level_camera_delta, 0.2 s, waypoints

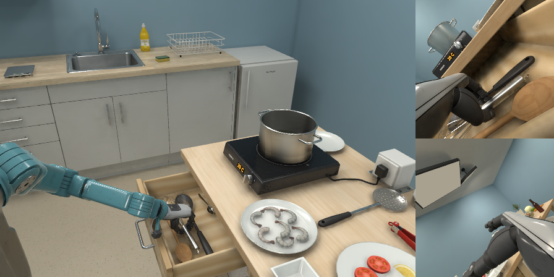R -170 399 260, 65 -7 76, 71 -30 -64, 96, tips 15 -12 123, 21 106 124, 4 106 125. L -64 813 811, 15 97 18, -84 22 -50, 13, tips 15 -30 124, 22 -58 125, 4 -59 125. Camera 832, 1 49 87, 100 -2 0

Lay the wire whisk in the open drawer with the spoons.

R500500500 L500500500500500500487t501495499i500502499m500502499
